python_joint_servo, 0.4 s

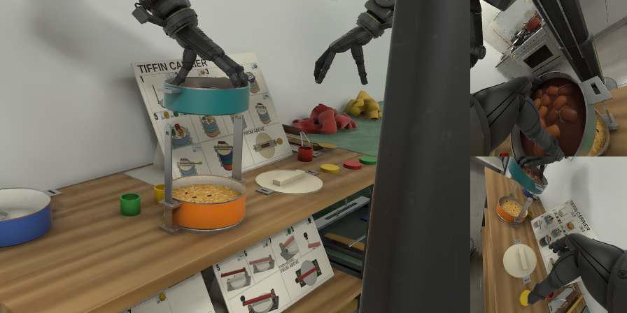R joints 45 44 -53 92 83 -64 -42, 517 -156 242, 0 0 -100, 28 96 0, 81, tips 13 -10 103, 18 89 104, 3 89 105, -11 90 102, -24 88 86. L joints 87 55 -115 106 121 -61 -91, 375 187 244, -3 3 -100, 59 81 1, 81, tips 3 24 93, 18 -110 89, 4 -111 90, -10 -111 88, -26 -105 69. Torso joints 936. Base. Camera -537 379 414, 92 -26 -29, -26 -96 3
right.servo_j([0.782, 0.769, -0.924, 1.611, 1.444, -1.112, -0.727])
right.gripper.move(0.081)
right.move_thumb(0.013, -0.010, 0.103)
right.move_index(0.018, 0.089, 0.104)
right.move_middle(0.003, 0.089, 0.105)
right.move_ring(-0.011, 0.090, 0.102)
right.move_little(-0.024, 0.088, 0.086)
left.servo_j([1.525, 0.957, -2.016, 1.853, 2.118, -1.061, -1.594])
left.gripper.move(0.081)
left.move_thumb(0.003, 0.024, 0.093)
left.move_index(0.018, -0.110, 0.089)
left.move_middle(0.004, -0.111, 0.090)
left.move_ring(-0.010, -0.111, 0.088)
left.move_little(-0.026, -0.105, 0.069)
torso.move(0.936)
base.move(0.000, 0.000, 0.000)

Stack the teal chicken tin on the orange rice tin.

right.servo_j([0.781, 0.770, -0.923, 1.612, 1.445, -1.112, -0.728])
left.servo_j([1.525, 0.947, -2.011, 1.855, 2.116, -1.071, -1.602])
left.move_thumb(0.014, 0.050, 0.064)
left.move_index(0.020, -0.121, 0.079)
left.move_middle(0.004, -0.112, 0.090)
left.move_ring(-0.016, -0.130, 0.067)
left.move_little(-0.026, -0.106, 0.069)
